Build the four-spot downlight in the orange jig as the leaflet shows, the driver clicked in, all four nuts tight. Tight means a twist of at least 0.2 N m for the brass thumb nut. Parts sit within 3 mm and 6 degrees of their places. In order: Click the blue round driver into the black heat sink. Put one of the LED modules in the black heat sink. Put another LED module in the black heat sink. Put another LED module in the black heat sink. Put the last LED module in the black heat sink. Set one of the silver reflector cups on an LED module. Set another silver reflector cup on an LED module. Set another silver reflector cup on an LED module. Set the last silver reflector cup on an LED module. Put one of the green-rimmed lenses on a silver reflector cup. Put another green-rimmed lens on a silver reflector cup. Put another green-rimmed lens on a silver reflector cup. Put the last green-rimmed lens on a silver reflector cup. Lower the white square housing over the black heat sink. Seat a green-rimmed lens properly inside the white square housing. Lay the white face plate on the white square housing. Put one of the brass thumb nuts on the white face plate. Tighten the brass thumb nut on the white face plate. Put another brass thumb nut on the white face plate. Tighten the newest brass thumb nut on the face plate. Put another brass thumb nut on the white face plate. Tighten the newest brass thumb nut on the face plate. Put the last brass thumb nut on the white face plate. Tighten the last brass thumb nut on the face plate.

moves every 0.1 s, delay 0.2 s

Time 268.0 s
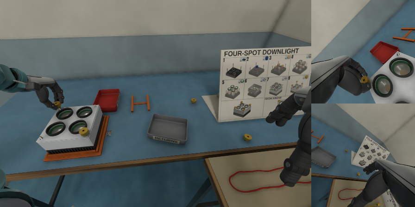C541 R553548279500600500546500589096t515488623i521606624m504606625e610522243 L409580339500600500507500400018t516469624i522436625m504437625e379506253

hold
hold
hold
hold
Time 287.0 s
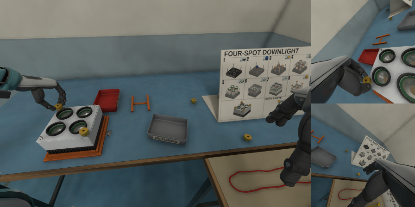C541 R553548279500600500546500589096t515488623i521606624m504606625e610522243 L408582340500600500450500413016t516471624i521437626m504441625e374518253

L500500500500520500500t501479493i499516494
L500500500500519500500t501477492i500518493m501505498
L501499500500512501500t500477492
hold
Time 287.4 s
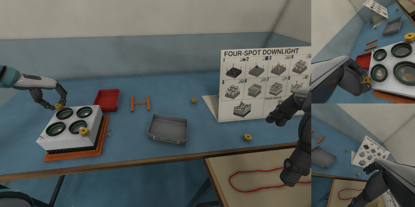C541 R553548279500600500546500589096t515488623i521606624m504606625e610522243 L408582340501600500430501428016t517470624i520437626m504441624e373524255

Li498517494m500504498
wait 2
Lt500488497i500509497m500502499
Lt501500500i501500500m501500500
Lt500501500i501499500m500499500
L500500500t500501500i501499500m500498500
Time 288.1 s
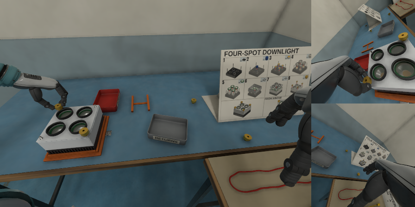C541 R553548279500600500546500589096t515488623i521606624m504606625e610522243 L409581340500600500426500433017t516471624i521437626m504441624e372526257

Lt500501500i500498500m500498500
Lt500502500i500497500m500497500
Lt500508499i500491499m500490500
Lt499510500i500490500m500487501
Lt499506500i499492500
